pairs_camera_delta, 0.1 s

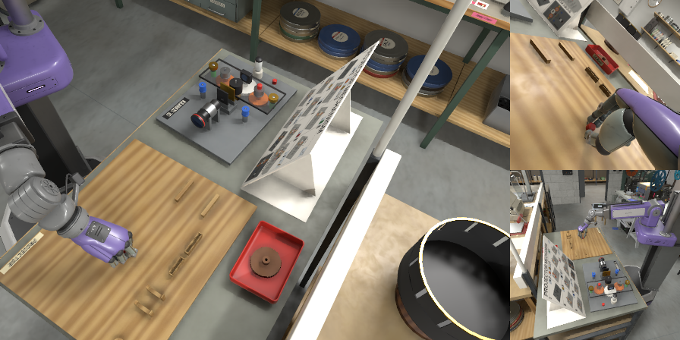R -302 181 840, -7 56 83, 97 24 -8, 12, tips 15 34 122, 23 61 123, 6 61 123, -9 32 78, -18 32 70. Base. Camera 842, 6 -56 -83

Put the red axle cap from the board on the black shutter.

position x=+1 y=-8 z=-13 grip=-12 thumb thumb_x=+1 thumb_y=+11 thumb_z=-4 index index_x=+0 index_y=-7 index_z=-2 middle middle_x=+0 middle_y=-5 middle_z=-2 ring ring_x=+0 ring_y=-1 ring_z=-4 little little_x=+1 little_y=-1 little_z=-3 | base forward=+0 left=+0 turn_left=+0.0
